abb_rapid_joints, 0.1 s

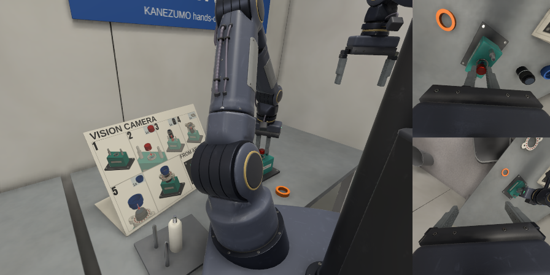R joints -12 12 15 80 -21 97 25, 413 -169 397, 0 0 -100, 0 100 0, 110. L joints -28 38 -11 103 -20 39 16, 472 74 116, 13 -4 -99, 29 96 0, 22. Torso joints 576. Base. Camera -292 197 486, 91 12 -40, 14 -99 3
T_ROB_R: MoveAbsJ [-11.5,12.3,14.9,79.7,-21.2,97.1,25.4], vmax, fine, tool0;
T_ROB_R: g_MoveTo 110.0;
T_ROB_L: MoveAbsJ [-27.6,38.0,-10.8,103.2,-19.8,39.4,16.1], vmax, fine, tool0;
T_ROB_L: g_MoveTo 22.3;
Set_torso [575.9];
Set_base [0.0,0.0,0.0];

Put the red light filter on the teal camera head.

T_ROB_L: MoveAbsJ [-27.5,38.1,-10.9,103.3,-19.9,39.2,16.1], vmax, fine, tool0;
T_ROB_L: g_MoveTo 0.2;
Set_base [0.1,0.0,0.0];
